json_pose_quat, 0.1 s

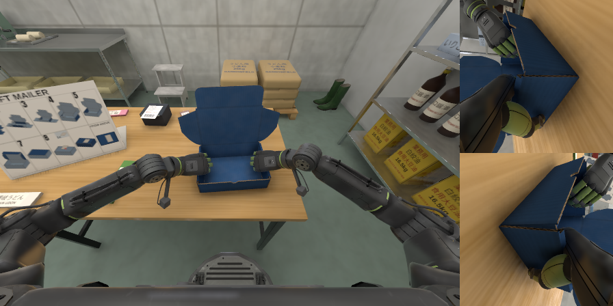R 483 -131 20, 62 -5 -79, -6 99 -11, 6, tips 13 37 124, 21 58 124, 4 59 124, -13 59 121, -28 58 109. L 459 117 32, 61 5 -79, -9 100 -1, 10, tips 14 -36 123, 21 -62 125, 4 -62 124, -12 -61 122, -28 -61 109. Base. Head 0 49. Camera 98 1 537, 66 0 -75, 0 -100 0
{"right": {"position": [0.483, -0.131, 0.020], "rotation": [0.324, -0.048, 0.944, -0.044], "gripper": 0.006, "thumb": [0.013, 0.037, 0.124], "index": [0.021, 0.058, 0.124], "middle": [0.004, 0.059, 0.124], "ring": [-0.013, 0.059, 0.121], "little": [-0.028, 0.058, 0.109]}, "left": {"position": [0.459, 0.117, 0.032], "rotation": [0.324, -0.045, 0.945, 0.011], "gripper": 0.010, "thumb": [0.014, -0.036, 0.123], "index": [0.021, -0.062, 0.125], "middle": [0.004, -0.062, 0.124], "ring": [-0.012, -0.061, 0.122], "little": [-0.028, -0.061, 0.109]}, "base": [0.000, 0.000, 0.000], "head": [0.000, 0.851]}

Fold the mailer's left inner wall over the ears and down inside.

{"right": {"position": [0.483, -0.131, 0.014], "rotation": [0.324, -0.052, 0.944, -0.044], "gripper": 0.000, "thumb": [0.014, 0.046, 0.121], "index": [0.021, 0.057, 0.124], "middle": [0.004, 0.058, 0.124]}, "left": {"position": [0.460, 0.116, 0.023], "gripper": 0.000, "thumb": [0.014, -0.045, 0.120], "index": [0.020, -0.058, 0.124], "middle": [0.004, -0.061, 0.124], "ring": [-0.012, -0.060, 0.122], "little": [-0.028, -0.060, 0.109]}}
